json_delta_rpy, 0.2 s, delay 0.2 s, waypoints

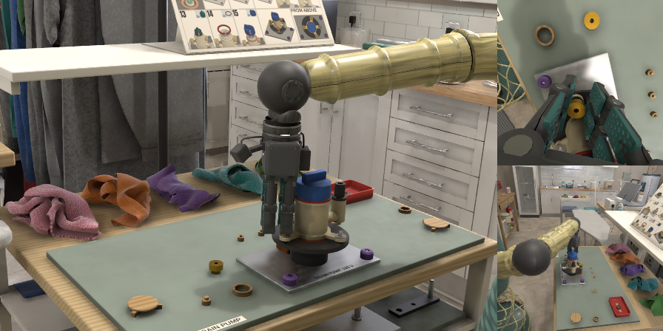R 633 -158 107, 0 0 -100, 72 -69 0, 22. Camera -42 660 533, 64 -71 -30, -73 -68 3

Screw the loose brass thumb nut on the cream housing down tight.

{"arm": {"position": {"x": 3.0, "y": -3.5, "z": -0.3}, "rotation": {"roll": 0.0, "pitch": 0.0, "yaw": -15.5}, "grip": 0.33}}
